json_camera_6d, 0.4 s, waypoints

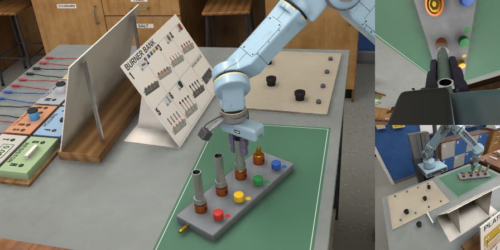R 124 59 1319, 11 85 52, 75 27 -60, 21. Base. Camera 860, -11 -85 -52
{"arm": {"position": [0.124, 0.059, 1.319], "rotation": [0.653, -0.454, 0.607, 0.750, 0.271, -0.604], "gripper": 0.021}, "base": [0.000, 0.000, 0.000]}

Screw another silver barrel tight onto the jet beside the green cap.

{"arm": {"position": [0.128, 0.058, 1.321], "rotation": [0.848, -0.351, 0.396, 0.518, 0.395, -0.759], "gripper": 0.012}, "base": [0.000, 0.000, 0.000]}
